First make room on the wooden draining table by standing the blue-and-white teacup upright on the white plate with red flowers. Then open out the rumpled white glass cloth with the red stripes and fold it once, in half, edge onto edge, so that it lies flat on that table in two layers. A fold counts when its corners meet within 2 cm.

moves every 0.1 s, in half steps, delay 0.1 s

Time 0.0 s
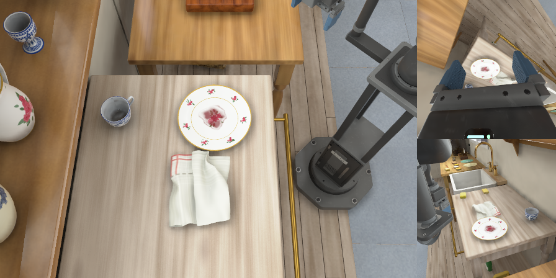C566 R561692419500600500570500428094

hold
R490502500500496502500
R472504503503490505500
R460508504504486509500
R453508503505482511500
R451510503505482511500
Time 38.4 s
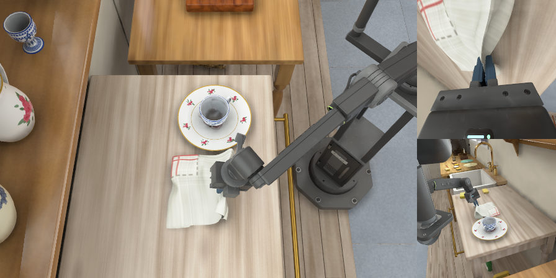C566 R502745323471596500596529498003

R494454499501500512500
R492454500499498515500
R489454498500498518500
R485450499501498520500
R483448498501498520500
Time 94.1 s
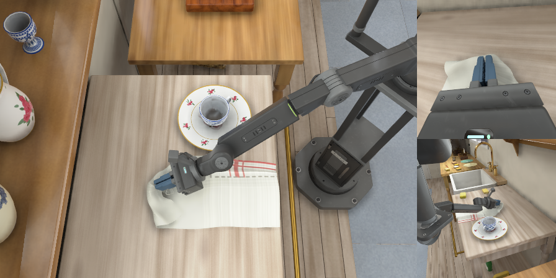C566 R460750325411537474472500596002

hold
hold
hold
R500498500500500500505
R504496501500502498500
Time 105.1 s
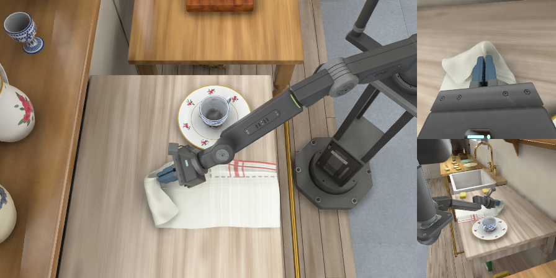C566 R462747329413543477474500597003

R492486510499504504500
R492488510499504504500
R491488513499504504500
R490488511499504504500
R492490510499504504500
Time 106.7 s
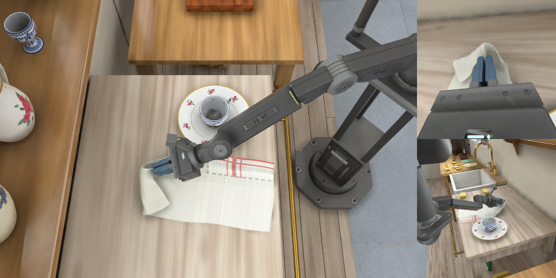C566 R459743333409538481479500598003

R505514488501496496500
R505514486501496496500
R507514486501496496500
R507514488
R507512488500496498500
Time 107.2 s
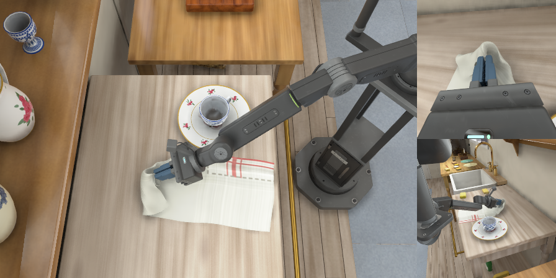C566 R460746331411541478476500597003

R505514488501496498500
R505510488501496498500
R507510486501498498500
R505510488499498496500
R505512488
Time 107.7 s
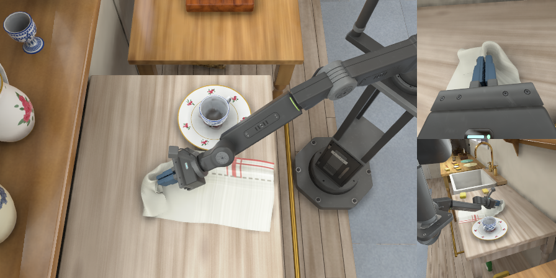C566 R462749327413543476473500596002

R505510488501498498500
R507512486
R505510488501498498500
R503508489500498498528
R502504493
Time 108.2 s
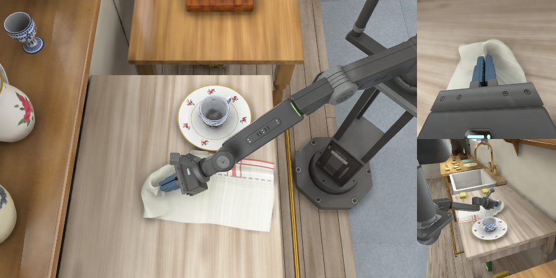C566 R464752324414545474471500596002

R501504498500498500500
hold
hold
hold
hold
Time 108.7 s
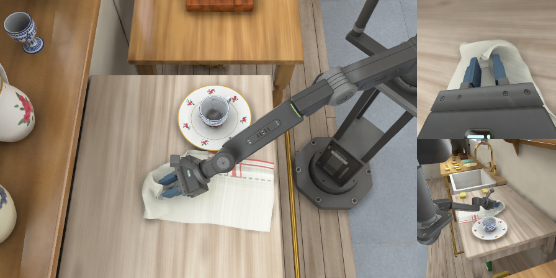C566 R464753323415545473470500595030

hold
R502490500501502498503
R506480501501504496507
R510476500501504496500
R513480501503504495510
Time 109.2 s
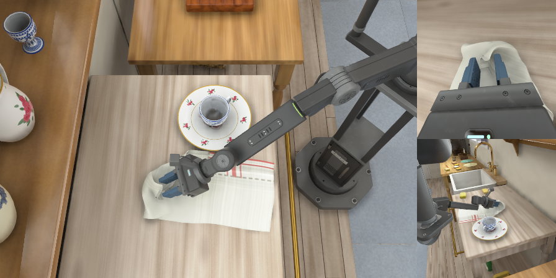C566 R465750323415547475472501596030

R514482499502504493500
R516486498502504491504
R518488500502506491500
R520490499504506491503
R522490499503506489500
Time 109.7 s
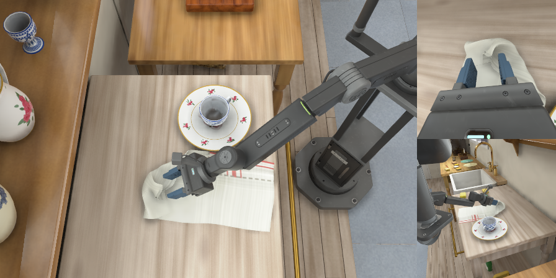C566 R469746323418553479476500597047

R524490498503508487504
R528494497503510485500
R533494498502510483504
R534496498504510481500
R534494498504510481503
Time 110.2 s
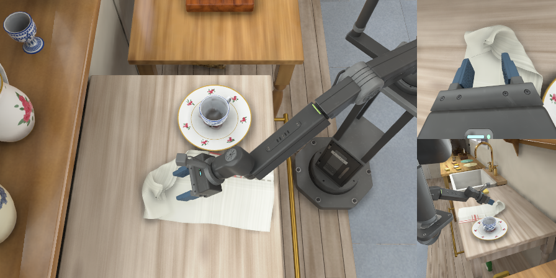C566 R476744323424564487483501599055

R538498495504508481500
R538498497504508481504
R536500495502508481500
R534500496502508481503
R530502497502508483500
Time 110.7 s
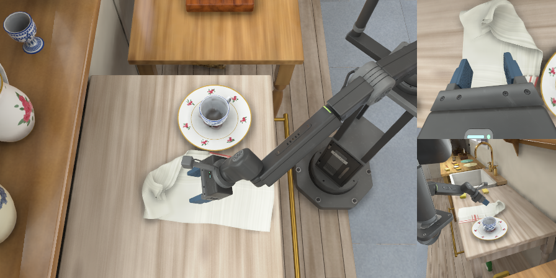C566 R486744322436576494491501600065

R530504497502508483504
R528508497502506483500
R528510497502506483503
R530516497502506481500
R530518497500504482504
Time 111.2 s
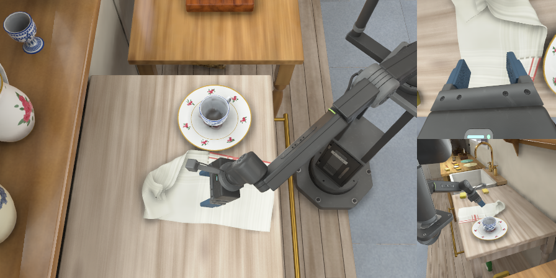C566 R493746321448586499497500600072

R528520495500504484500
R528522497500504484503
R528524497500504482500
R526522498500504482500
R518516498
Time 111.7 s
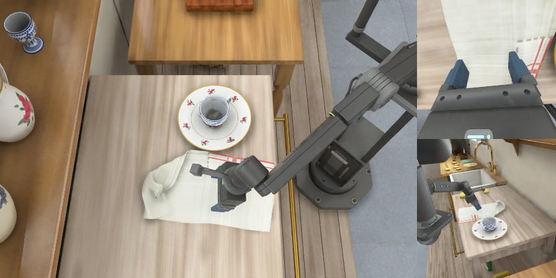C566 R501751320463593500501500600079

R506506499
hold
hold
hold
R500504500
R502510500
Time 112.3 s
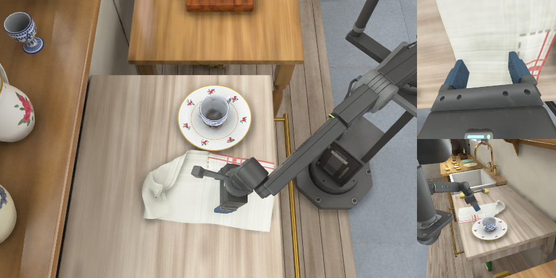C566 R502752320465594500501500600079

R504516501
R504518501
R502516500
R502516500
R504516499
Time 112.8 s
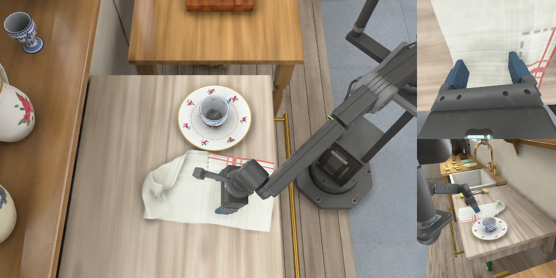C566 R503756320465594500501500600079

R504514499
R510508498
R516506498
R522506499
R524506498
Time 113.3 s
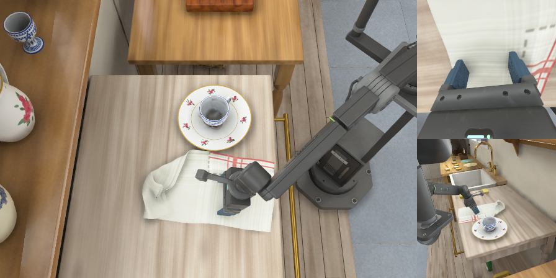C566 R505758319465594500501500600079

R528506497
R528506497
R530506497
R532506496
R534506498
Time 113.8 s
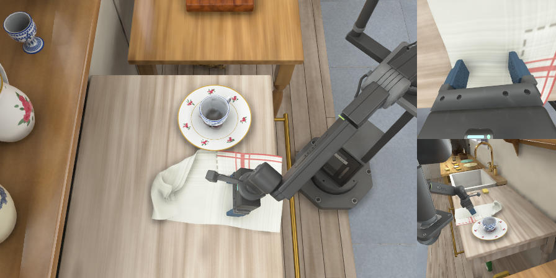C566 R511758318465594500501500600079

R534506498
R534506498
R534506498
R534506498
R534506496
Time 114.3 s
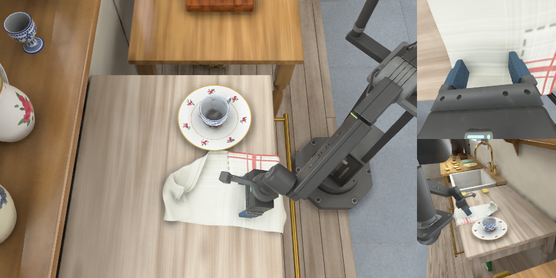C566 R520758318465594500501500600079

R534506496
R533506498
R533506498
R530506497
R528506497
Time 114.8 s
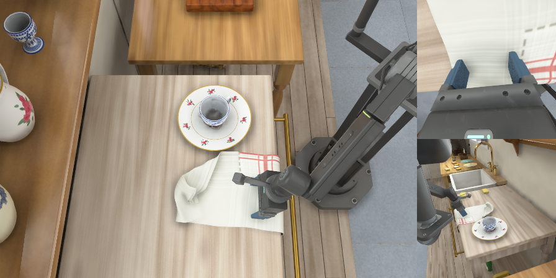C566 R528758317465594500501500600079

R526506498
R524506498
R520506499
R512506499
R506506501
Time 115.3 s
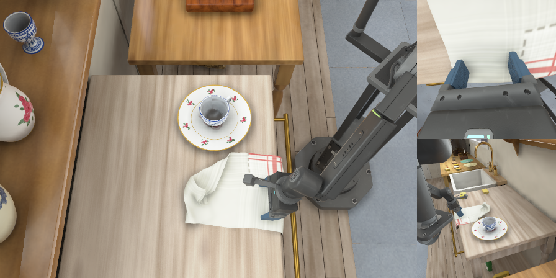C566 R534758316465594500501500600079

hold
hold
hold
hold
hold
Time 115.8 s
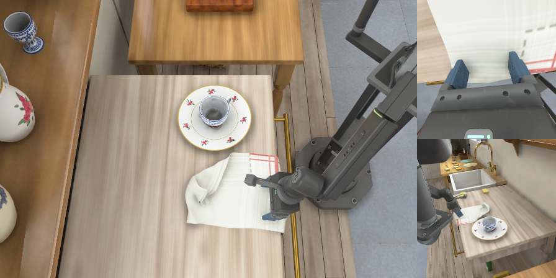C566 R534758316465594500501500600079

hold
hold
hold
hold
hold
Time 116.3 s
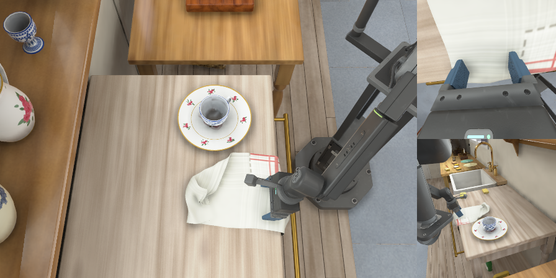C566 R534758316465594500501500600079

hold
hold
hold
hold
hold
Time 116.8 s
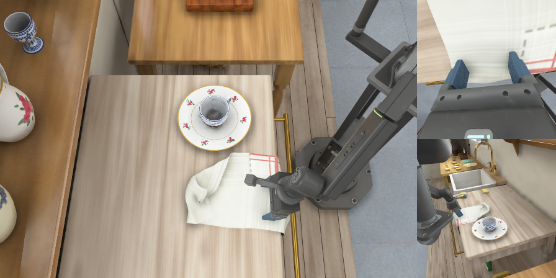C566 R534758316465594500501500600079

hold
R498494500
R496482501
R490474502
R486472503500500500490
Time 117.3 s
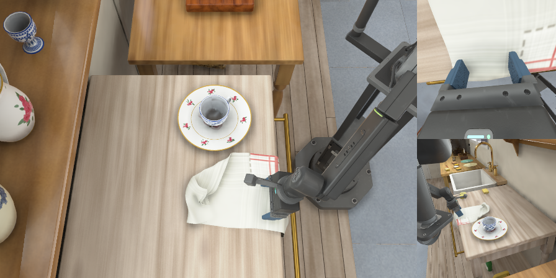C566 R534757316465594500501500600079

R482470502
R476468502500500500487
R466468502500500502500
R455466503501500504497
R450468504501500506500
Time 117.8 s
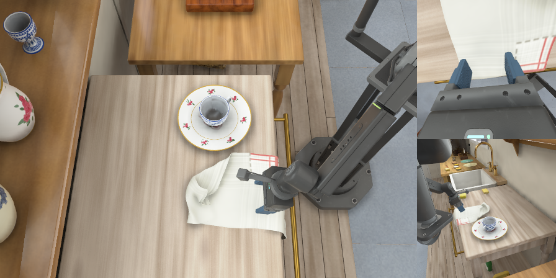C566 R528749317465594500501500600066

R446472507499500506496
R446478505499500506500
R448482504499500504497
R450488504501500504500
R448490504501500504497
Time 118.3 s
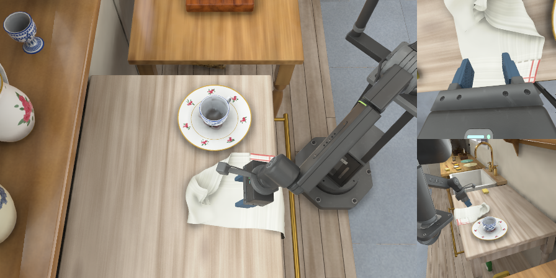C566 R514742318461592500501500600057

R450492504
R450494504499500502496
R448494504499500504500
R451496502
R469498501
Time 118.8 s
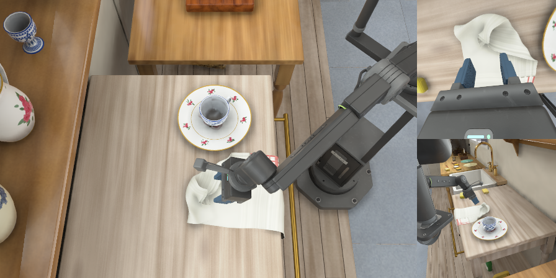C566 R501740319458591500501500600050

R488500501
hold
hold
R500500500
hold
R500500500502500500505
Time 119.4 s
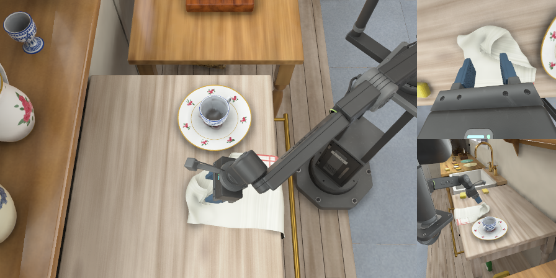C566 R497739319458591500501500600050

R500502502509490504500
R499506504516478506509
R499506504520474507500
R499508504520474507513
R499506504520474507500
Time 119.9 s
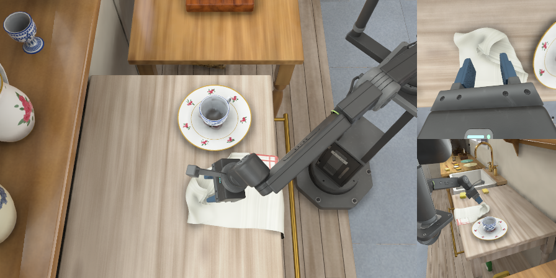C566 R496741320453588505487488598050

R497506505520476507517
R499506502520476507500
R499508502520476507507
R499508502518478508500
R499508502518478506505
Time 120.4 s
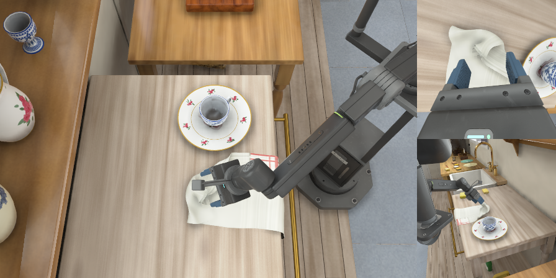C566 R496742321446584509467469589071

R499506502518478506500
R499506502518480506504
R498508500518482506500
R498508500518482506500
R499510502517482504500
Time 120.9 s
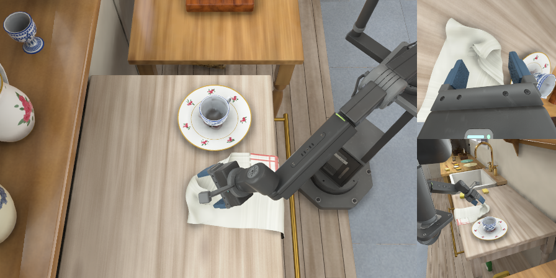C566 R496744322440579512454453575080

R498508500517484504500
R498508500517484504500
R500510500517484504500
R498510500518484506500
R497512497520484506500
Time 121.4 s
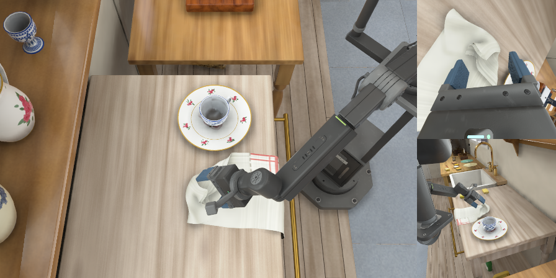C566 R495747322435574515446440558080

R495510497519486504500
R495510495517486504500
R493510496514488505500
R495508495511492503500
R495504497506496501500
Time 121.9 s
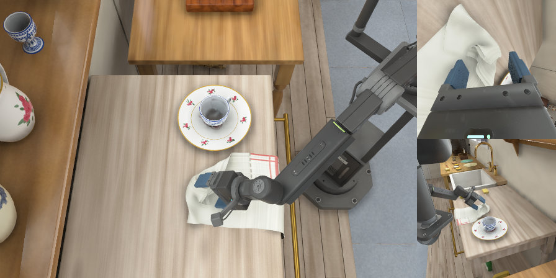C566 R494749321430569518442430541080

R494502499
R489500507
R484500512
R479500515500500500500
R476500518
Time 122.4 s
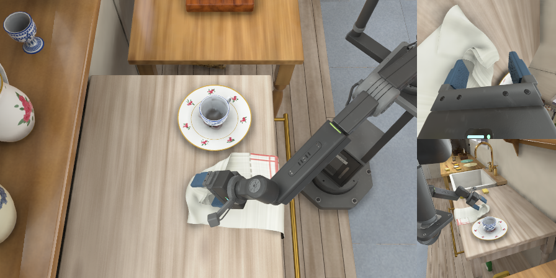C566 R491750322429568518442429539080

R474500521
R472498521
R481500515
hold
hold
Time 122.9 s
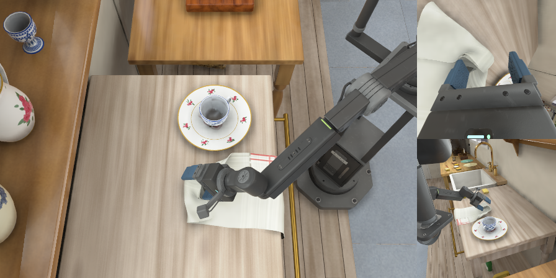C566 R485750327429568518441429539080

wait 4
R496500507500500502500
R489500515
R486500520500500502500
R484498520499500502500
R482498521499500502500
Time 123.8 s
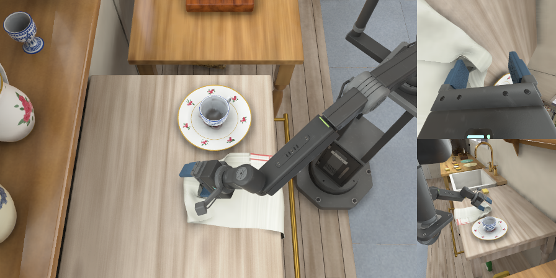C566 R484750329429567519442428539080

R481498523499500504500
R481500525
R482500527499500504500
R480500527
R480498529499500504500
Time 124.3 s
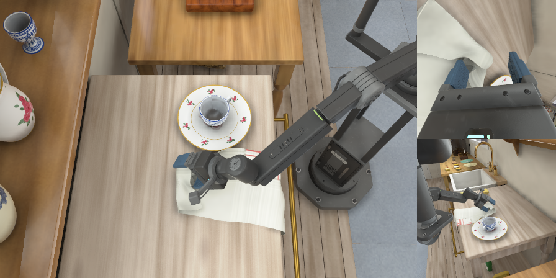C566 R479749335427565518445427540080

R480498527
R480500527499502502500
R480500527499502502500
R481500525499500504500
R483500525499500504500
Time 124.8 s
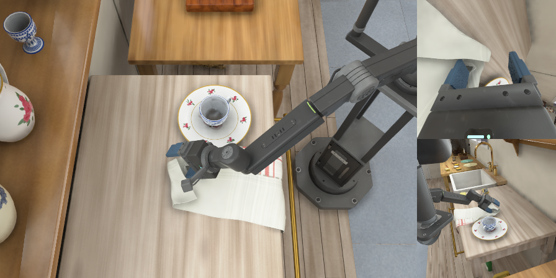C566 R474749343425564518447426541080

R485500522
R486498520499500502500
R488498517
R492500510500500502500
hold
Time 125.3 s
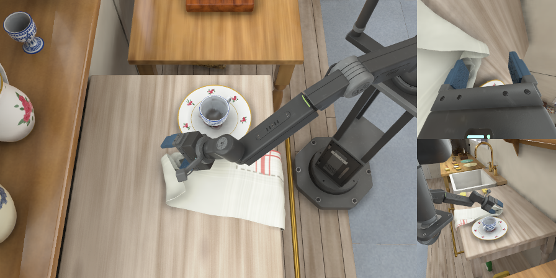C566 R470749348423562517449425542080

hold
hold
hold
hold
hold
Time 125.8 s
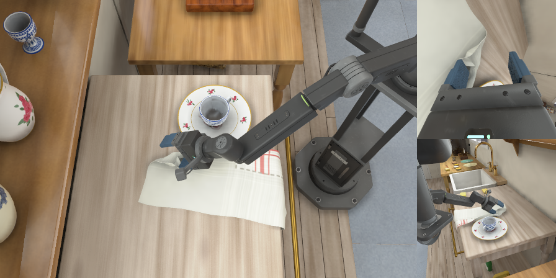C566 R469749349423561517449425542080

hold
hold
hold
R497496505
R494492508498502500500
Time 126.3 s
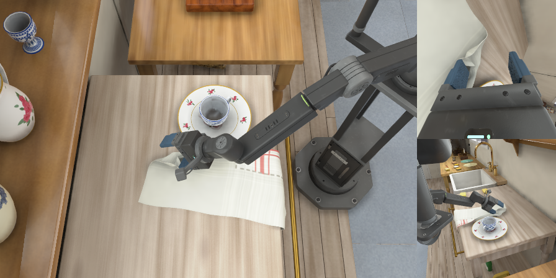C566 R469749349423561517449425542080

R489488513498504500500
R489490513499504502500
R487490515499504502500
R486492518499504502500
R484492520497506503500
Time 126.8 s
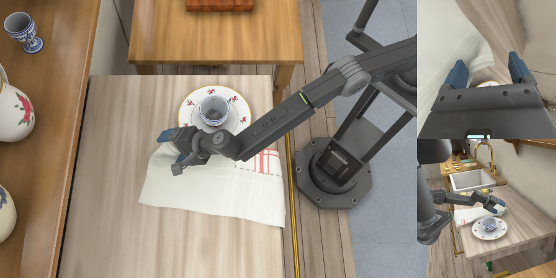C566 R467747352423561519451425544080

R485492522497506503500
R483492525497506503500
R484494527495508503500
R483496525495508505500
R485498524497506505500
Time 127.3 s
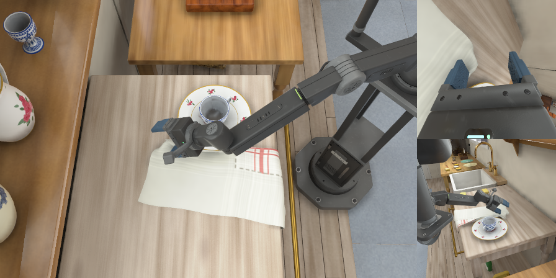C566 R463745358422560521456425549080

R485500522497506503500
R485500522497506503500
R487500522497506505500
R487500524497506505500
R487502522495506505500
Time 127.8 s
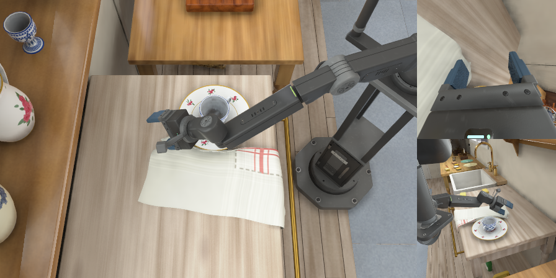C566 R459744364422557524462425554080

R489502521495506503500
hold
hold
R500500500
hold
hold
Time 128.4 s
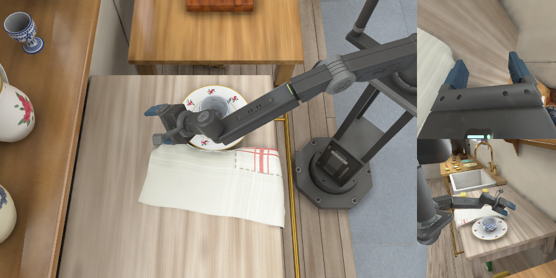C566 R457744368421556525465426557080

R500484500498500500500
R502468500496502501500
R504462499494502501500
R505470497490502502500
R505480497488504501500
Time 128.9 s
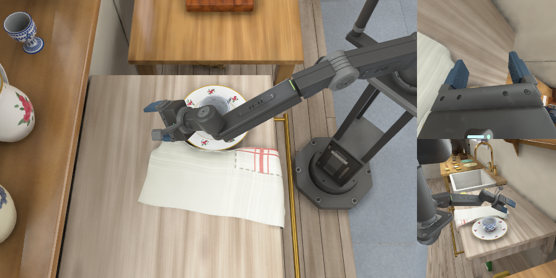C566 R457739368421556524467428560080

R507490494485504499500
R515498484482504500500
R524504472478506501500
R532506461473508500500
R536508454469510499500
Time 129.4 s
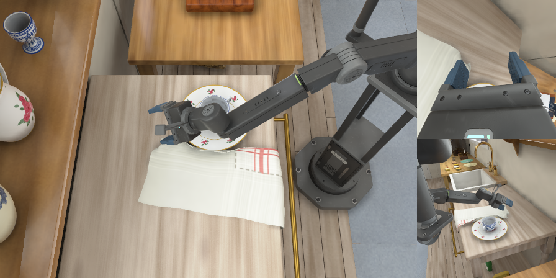C566 R461737363421559518470438573080

R541508449467510500500
R543512448467508498500
R542512453468508497500
R539512456471508499500
R532512463475508498500
